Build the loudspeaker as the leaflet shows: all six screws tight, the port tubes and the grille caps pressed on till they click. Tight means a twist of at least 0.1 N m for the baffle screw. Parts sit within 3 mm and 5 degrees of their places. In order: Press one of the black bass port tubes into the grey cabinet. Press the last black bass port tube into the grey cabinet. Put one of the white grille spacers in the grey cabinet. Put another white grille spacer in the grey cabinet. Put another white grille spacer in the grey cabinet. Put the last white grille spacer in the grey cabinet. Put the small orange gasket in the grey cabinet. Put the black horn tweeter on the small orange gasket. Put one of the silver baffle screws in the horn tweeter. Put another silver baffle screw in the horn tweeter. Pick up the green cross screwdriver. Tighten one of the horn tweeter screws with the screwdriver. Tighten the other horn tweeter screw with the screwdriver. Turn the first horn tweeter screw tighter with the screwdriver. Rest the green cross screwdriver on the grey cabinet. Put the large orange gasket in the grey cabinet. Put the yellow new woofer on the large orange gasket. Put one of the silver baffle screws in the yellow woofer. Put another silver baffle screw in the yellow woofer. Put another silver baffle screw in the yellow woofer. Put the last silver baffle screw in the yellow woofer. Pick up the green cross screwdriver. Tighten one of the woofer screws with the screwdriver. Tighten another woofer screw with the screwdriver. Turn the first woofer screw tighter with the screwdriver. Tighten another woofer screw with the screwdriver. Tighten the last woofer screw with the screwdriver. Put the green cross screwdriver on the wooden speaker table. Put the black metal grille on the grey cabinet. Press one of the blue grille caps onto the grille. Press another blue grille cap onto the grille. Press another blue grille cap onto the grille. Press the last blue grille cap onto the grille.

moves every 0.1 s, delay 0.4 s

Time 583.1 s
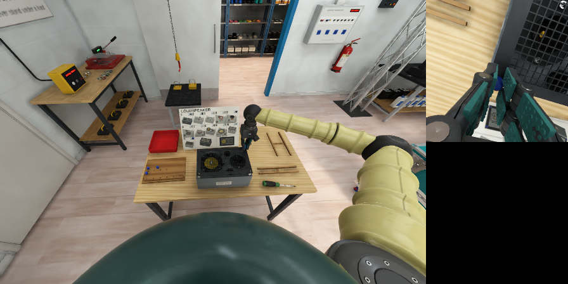C548 R550663392500600500400500491011e652598329 E495548

hold
hold
R500504500
R500507500e499506499
R499507501
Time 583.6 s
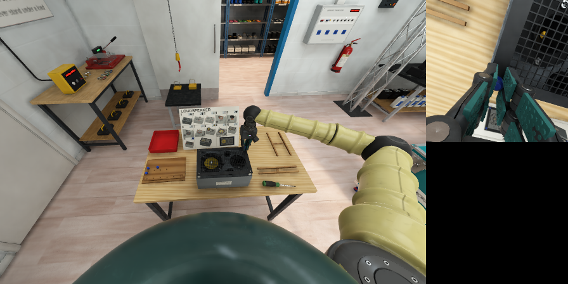C548 R550664392500600500400500491011e652598329 E495548

R500505501
R500505501
hold
hold
R500503500
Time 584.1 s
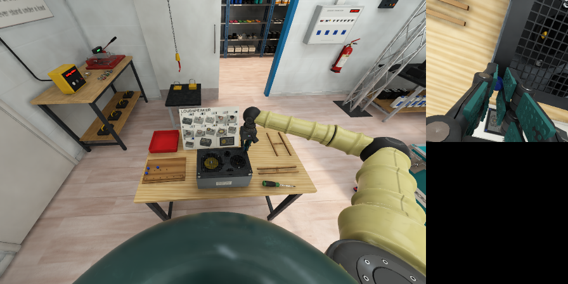C548 R550665392500600500400500491011e651600329 E495548

R500500500
R500499500
R499498500
hold
hold
R499499500500500500514
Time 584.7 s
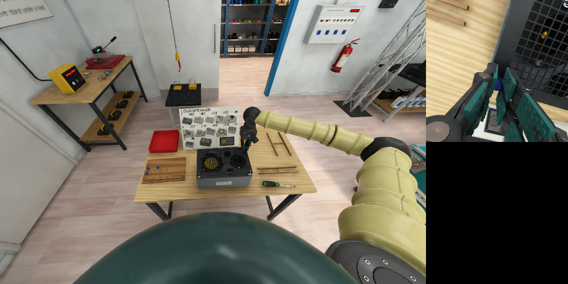C548 R550665391500600500400500491011e652600328 E495548

R500500500500500500513
hold
hold
R499499500
R499497499
R499489499
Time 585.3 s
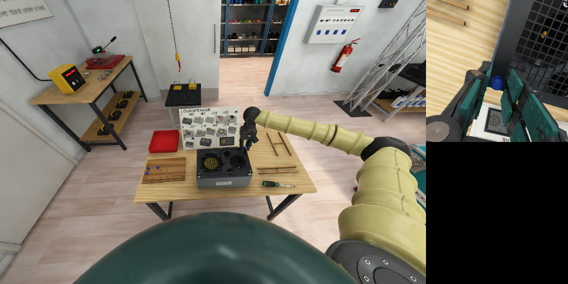C548 R549665392500600500400500492024e652599328 E495548

R497482499e500496501
R484481498e492498509
R467486496e482501519
R452493494e472505527
R443498493e464508531
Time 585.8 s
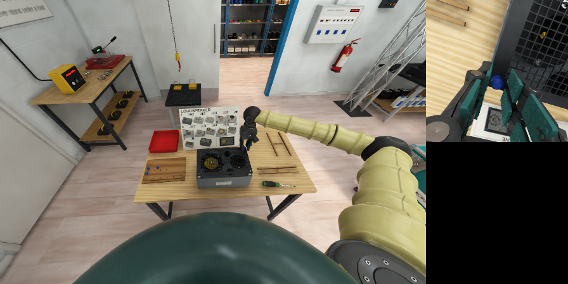C548 R550663391500600500400500492024e652598328 E495548

R440501492e459509532
R440501492e456509532
R439502492e454509530
R439501493e453509528
R440501493e451508526
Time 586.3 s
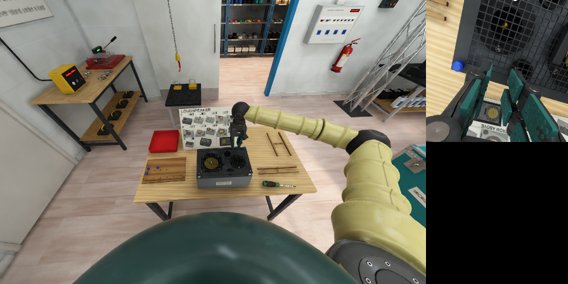C548 R534657389500600500400500492024e641600339 E495548

R440502492e450508524
R440501492e448507522
R440502491e447507519
R441506492e447508515
R442512492e447509512
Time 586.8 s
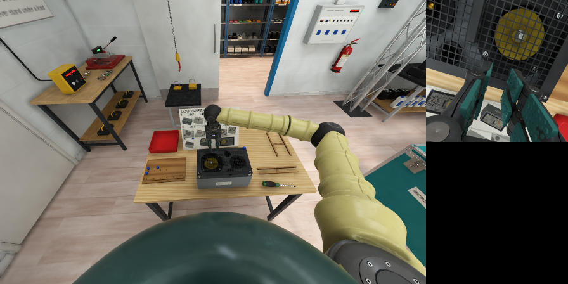C548 R502658386500600500400500492024e615605355 E495548

R444519492e448512509
R445523493e449514506
R446524493e449515503
R446524493e448514500
R445524493e448513498
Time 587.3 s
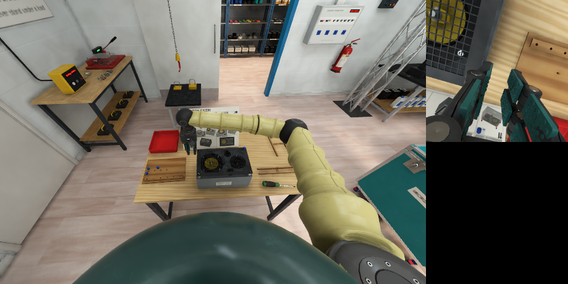C548 R467662381501600499400500492024e586609365 E495548

R445525493e447513496
R446525493e448513493
R446524493e447511491
R446524493e447510488
R447524493e447510486
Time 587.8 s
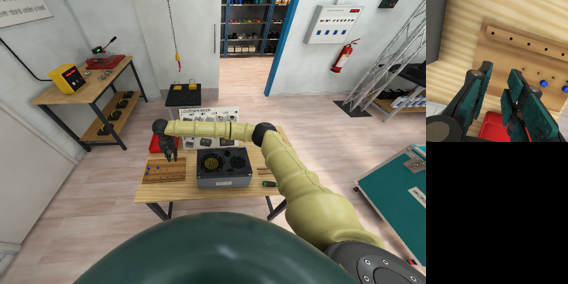C548 R441673377501600499400501492024e557616366 E495548

R452522494e452508485
R459519495e459507485
R470514496e469504488
R480509498e480503491
R490505500
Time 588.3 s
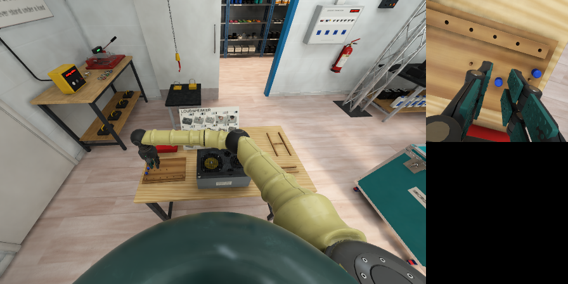C548 R409687373501600499400501492024e528621361 E495548

hold
hold
hold
R500504505
R499508510
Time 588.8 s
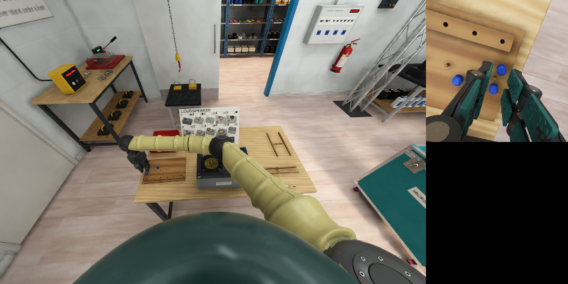C548 R394694371500600499400500492024e512624355 E495548

R499512514
R499514515e494504496
R499513511e495506496
R499511504e497505497
R499507501501500500500e499503498
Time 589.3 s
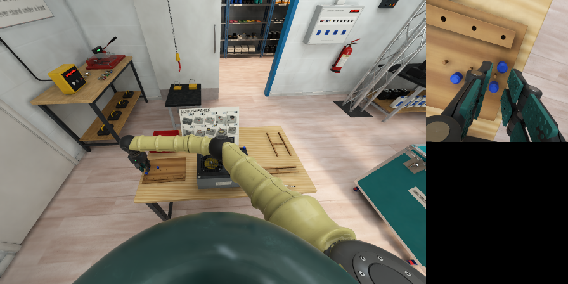C548 R394696374500600499400500492024e512624355 E495548

R500505500
hold
hold
hold
R500500500500500500476
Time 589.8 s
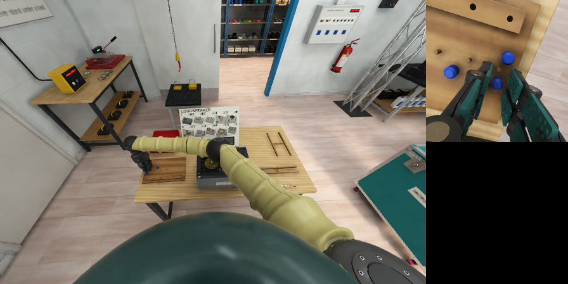C548 R393702378500600499400500492024e509626353 E495548

hold
R499499500
hold
hold
R500500500
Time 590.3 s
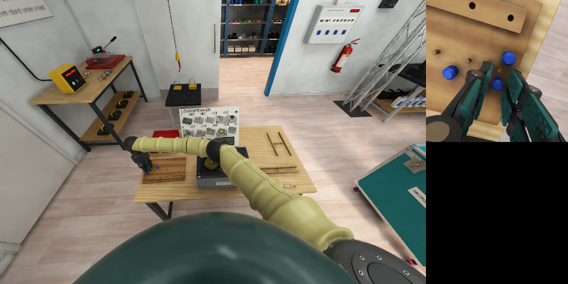C548 R393702378500600500400500492018e509626353 E495548

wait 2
R500499500
R500498500
R500493500
R500486499
R507478498e511493507
R518474497e524494512
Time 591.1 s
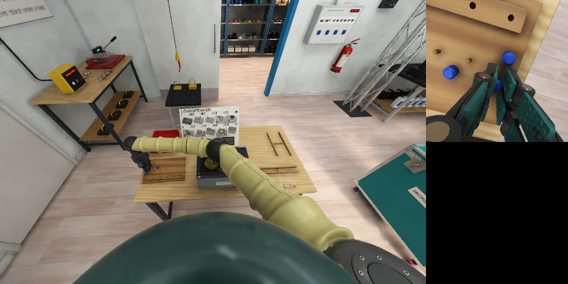C548 R393702378500600500400500492010e509626353 E495548

R533473495e539494516
R547474493499501500500e551495518
R555475492e559495517
R558477491499501499500e559495514
R558477490499501499500e558493511
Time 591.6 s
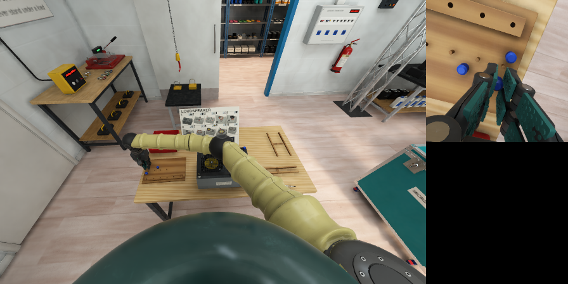C548 R397694377500600500400500492010e515623356 E495548

R557476491499501499500e557492508
R557476491499501499500e556492505
R557476491499502499500e555491503
R558477490e555490501
R558477490e555489498
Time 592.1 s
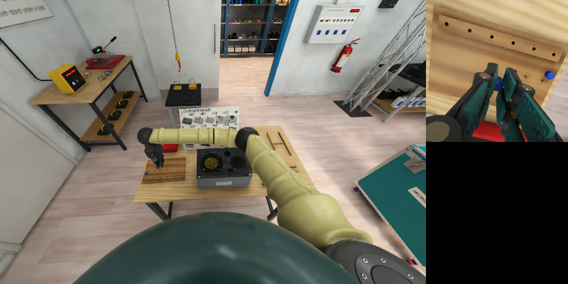C548 R424680373499600501400499493010e545620364 E495548

R558476491498501499500e555488495
R557476491e554487492
R558480490499501499500e555488489
R560487490e557490485
R562492490499502499500e559493480
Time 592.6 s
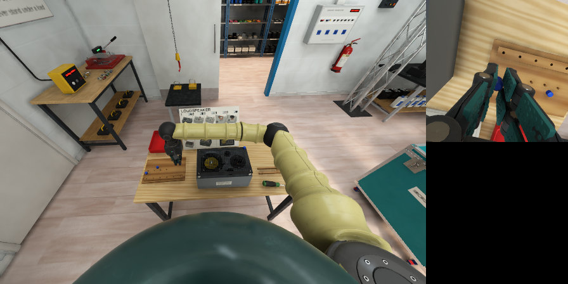C548 R455667368499600501400499495010e576614365 E495548

R562494490e559492476
R562495490499501499500e559491472
R562496489499501499500e559490468
R562497489e559490464
R562499490499501499500e558489460
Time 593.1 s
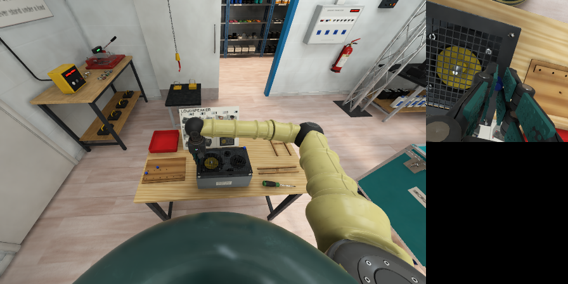C548 R486658363499600501400499498010e607609358 E495548

R562501490e556488456
R562502490500502499500e554487452
R558502490e549487451
R552501491e542487454
R541502493e532489463
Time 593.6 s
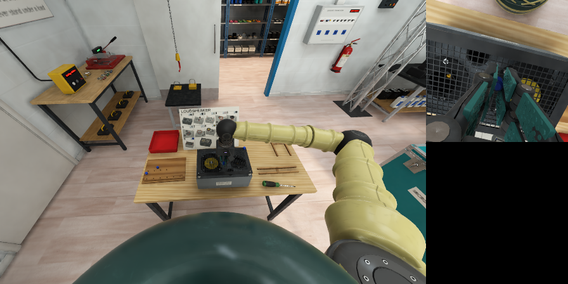C548 R519657357499600500400499499010e638604340 E495548

R529504495499501500500
R516504498
R506502499
hold
hold
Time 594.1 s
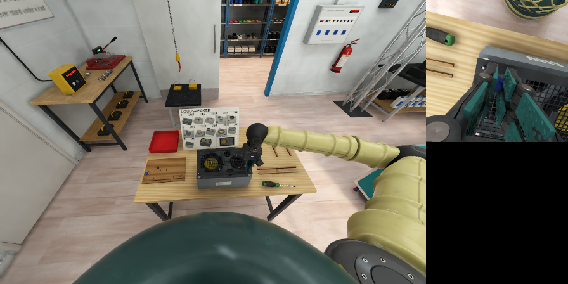C548 R548658353500600500400500501010e662597316 E495548

hold
R500504500
R500508500
R499509500
R499507500
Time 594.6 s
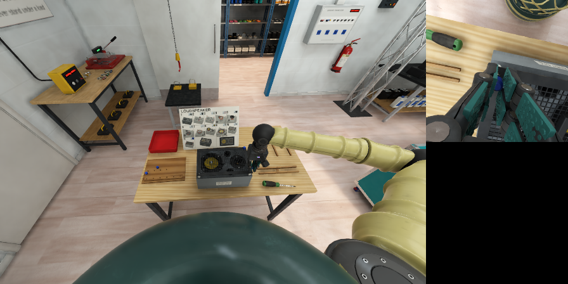C548 R552658352500600500400500502010e665596311 E495548

R500506499
R500505499
R500504500
R499504500
hold
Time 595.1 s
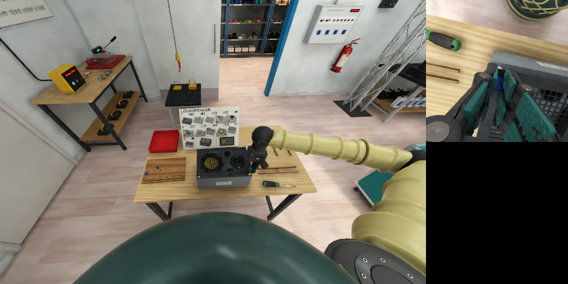C548 R552662352500600500400500502010e665597311 E495548

hold
hold
hold
R500504500
R500507500
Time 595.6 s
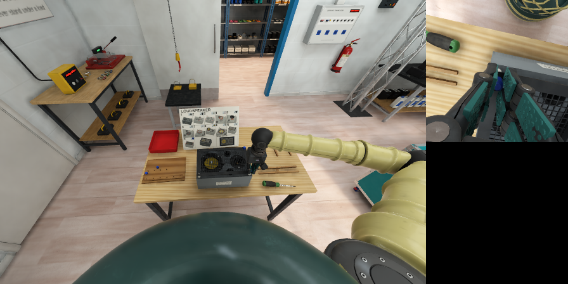C548 R552664352500600499400500502010e665597311 E495548

R500506501e499506499
R500505501
hold
hold
R500502501
R500500500
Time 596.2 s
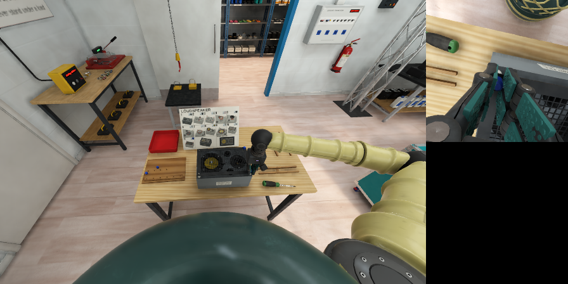C548 R552665352500600499400500502010e665598311 E495548

R500499500
R500498500
hold
hold
R500499500500500500514
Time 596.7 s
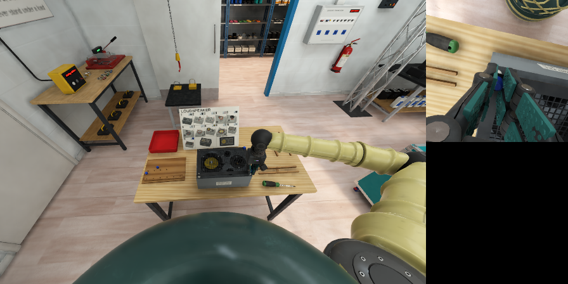C548 R552665352500600499400500502010e665598311 E495548

hold
hold
R499500500
R499500500
R499497500
R499489500
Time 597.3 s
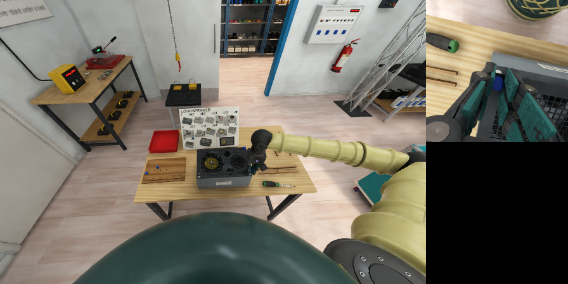C548 R552665351500600500400500502015e665598311 E495548

R497482500
R485481502500502499500
R470485504500504499500e479507529
R454492508500506500500e466514540
R445499509500508500500e457517547
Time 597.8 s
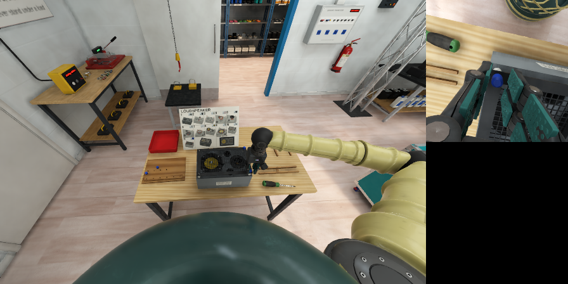C548 R552662352500600500400500502025e665597311 E495548

R442501509500508500500e452516548
R442501509501508500500e450516545
R443500509501508500500e448514541
R443502508500508500500e447513537
R443503509500508500500e446512533
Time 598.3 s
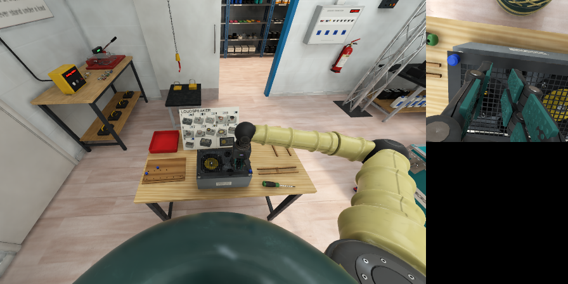C548 R531658355500600499401500512025e652601327 E495548

R442504509501508500500e445512530
R442504509501508501500e445511526
R443504509501508501500e446510523
R444504509501508501500e445509520
R444506508501508500500e445509516
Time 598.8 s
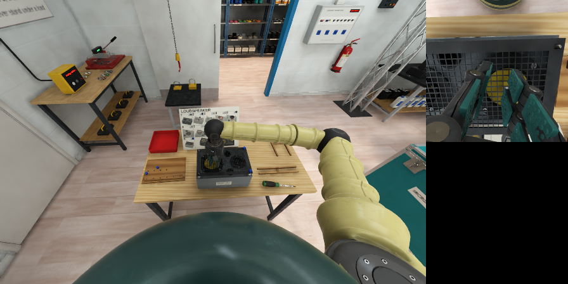C548 R501659360501600499404501527025e623609349 E495548

R445511508501508500500e446510512
R446517508501507501500e449512508
R448523508500507501500e451515505
R449525509500507501500e451515503
R450527508501507501500e451515500
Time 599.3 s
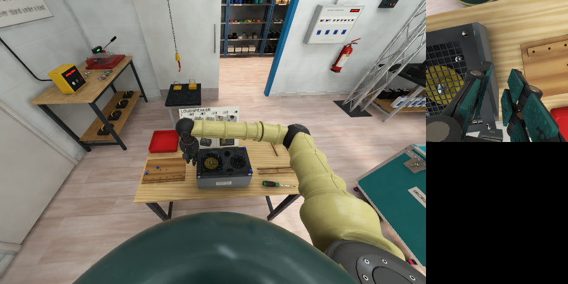C548 R470662365501600500409501541025e593614361 E495548

R449526508501507501500e452513498
R449526508501507501500e451512496
R450527508501507500500e451512493
R450527509502507501500e451511491
R451526508501508501500e451510490
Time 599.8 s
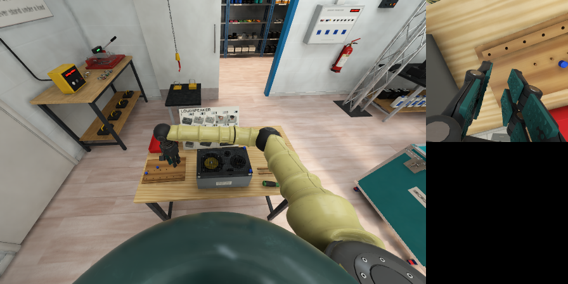C548 R443674369501600499415501553025e565621364 E495548

R456524507501507501500e455509489
R462520507501505501500e461506489
R472515506501504501500e471504491
R481510504501503501500e481503494
R491506502e492502497
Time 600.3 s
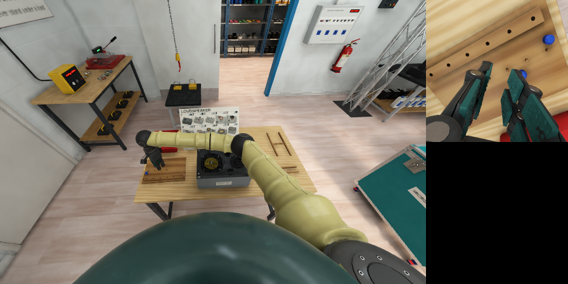C548 R415688373501600499423502564025e537627361 E495548

R498502501e499501499
hold
hold
R504505504501498500500
R507509508500495500500
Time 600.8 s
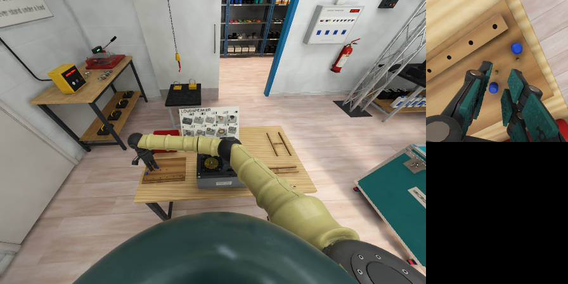C548 R404694375500600499427501568025e523629356 E495548

R510512511500494500500
R510513511500493500500e507504500
R507513507e505506499
R503511502500498500500e502505498
R500508500
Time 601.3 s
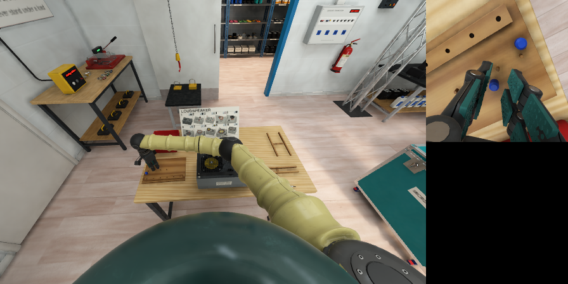C548 R406696377500600500424500565025e524629357 E495548

R500505500
R500503500
hold
hold
hold
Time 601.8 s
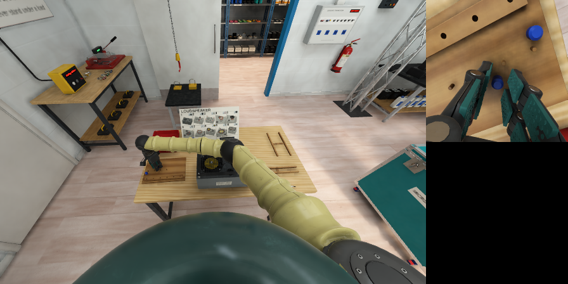C548 R408702380500600500420500560025e526631356 E495548

R500499500500500500475
R499499500
hold
hold
hold
hold
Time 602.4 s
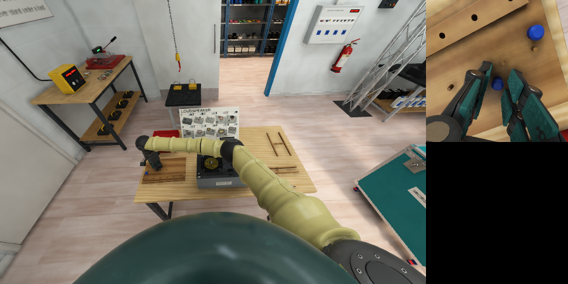C548 R408702380500600500420500560020e525631356 E495548

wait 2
R500499499
R500498499
R500493500
R500487500e503496503
R507480501e510494505
R518476501e521492509
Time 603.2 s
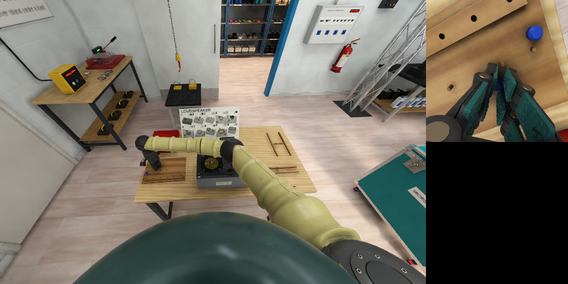C548 R408702380500600500420500560011e525631356 E495548

R531472503e534490512
R542472505e544491512
R548471506e549489511
R550471505e550489509
R550471505e549488507
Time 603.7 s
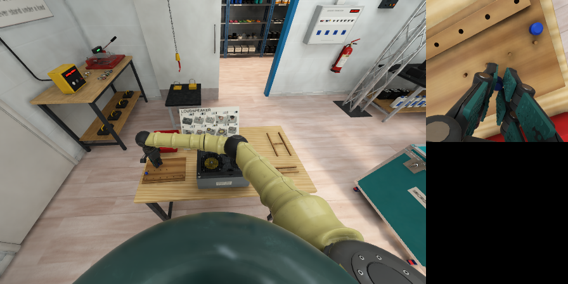C548 R413693380500600500420500560011e530627359 E495548

R550471505e548487505
R549471505e547486503
R549471505e547486502
R550471505e547485500
R550471505e547485498
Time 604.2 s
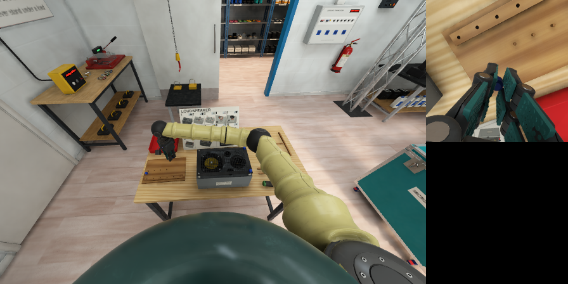C548 R439677383500600501420499560011e555622364 E495548

R547474505499500500500e544486496
R543481505e540489494
R536488504e532492493
R526497503e523496494
R516503502e514500496
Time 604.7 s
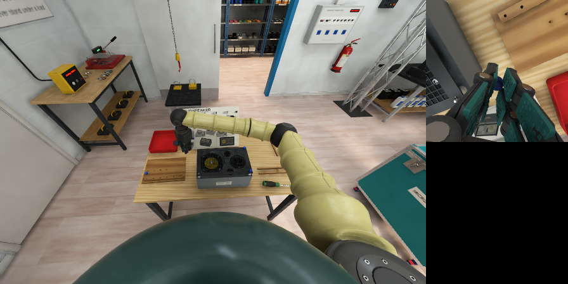C548 R462663385500600501420499560011e581614364 E495548

hold
hold
hold
R500505499
R501509500
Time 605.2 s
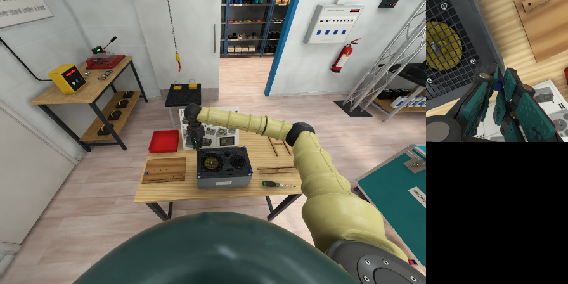C548 R480658387500600500420500560011e597611361 E495548

R501509500
R500507500
R499506500
R499505500e499505498
R499504500
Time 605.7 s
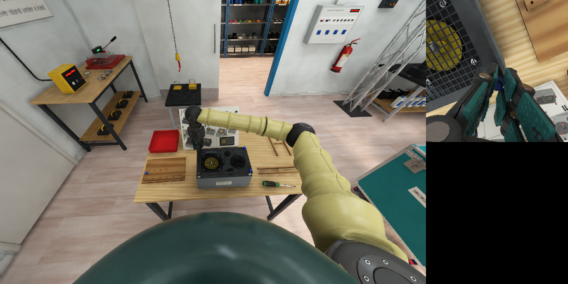C548 R480660387500600500420500560010e597611361 E495548

R500503500
R500502499
hold
R499501499
hold
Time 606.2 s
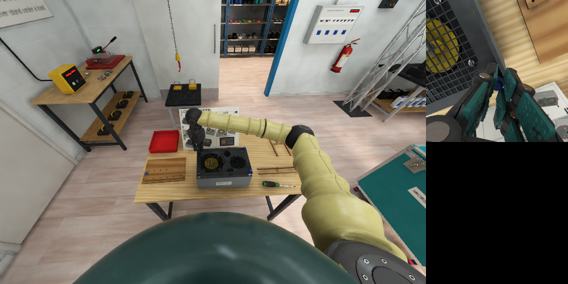C548 R480664387500600500420500560010e597614360 E495548

hold
R499504499
R499507499
R499507499
R499506499
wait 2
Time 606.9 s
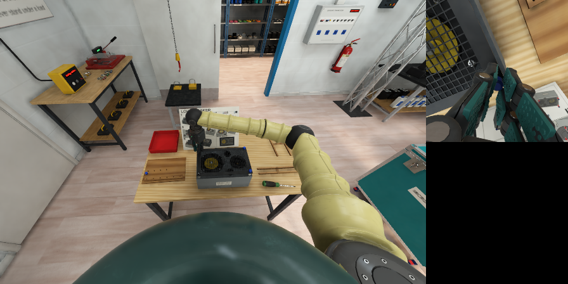C548 R480665387500600500420500560010e597614360 E495548

R499503499
R500500500e500503499
R500499500
R500498500
hold
hold
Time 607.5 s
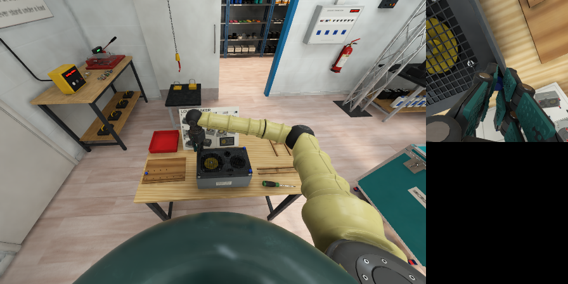C548 R480665387500600500420500560010e597614360 E495548

R499499500500500500514
R499500500500500500513
hold
hold
R500499500
R500497499
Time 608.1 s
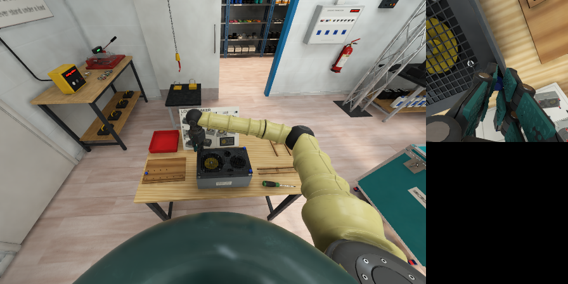C548 R480665387500600500420500560017e597614360 E495548

R500489499
R497482499e498493503
R484481496500497500500e486495506
R469487491500493500500e472497510
R456500487500491500500e461501511
